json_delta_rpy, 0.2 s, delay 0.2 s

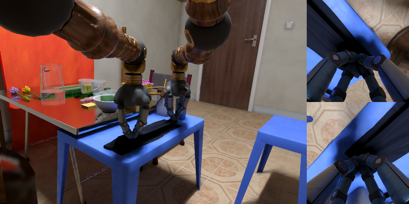R 783 -461 504, 0 0 -100, 69 72 0, 0, tips 0 -6 181, 12 0 180, 0 11 180, -10 2 180. L 560 -247 516, 0 0 -100, -69 -72 0, 1, tips 0 9 180, 13 0 179, 0 -12 179, -11 1 179. Camera -122 -215 805, 96 -15 -25, -14 -99 5

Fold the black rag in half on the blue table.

{"right": {"position": {"x": -6.3, "y": 6.3, "z": -9.8}}, "left": {"position": {"x": -5.8, "y": 4.9, "z": -10.0}, "grip": 0.00}}
